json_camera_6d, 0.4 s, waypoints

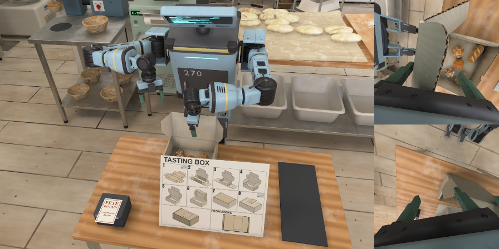R -164 -100 1522, 8 86 50, 94 -24 26, 83. L 43 -2 1498, 11 51 86, -17 86 -49, 108. Base. Camera 1164, -4 -76 -64
{"right": {"position": [-0.164, -0.100, 1.522], "rotation": [-0.339, -0.447, 0.828, 0.937, -0.235, 0.257], "gripper": 0.083}, "left": {"position": [0.043, -0.002, 1.498], "rotation": [0.980, 0.094, -0.177, -0.170, 0.857, -0.486], "gripper": 0.108}, "base": [0.000, 0.000, 0.000]}

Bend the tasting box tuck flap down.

{"right": {"position": [-0.163, -0.100, 1.521], "rotation": [-0.340, -0.447, 0.828, 0.937, -0.235, 0.258], "gripper": 0.083}, "left": {"position": [0.048, 0.018, 1.532], "rotation": [0.979, 0.098, -0.177, -0.158, 0.917, -0.367], "gripper": 0.108}, "base": [0.000, 0.000, 0.000]}
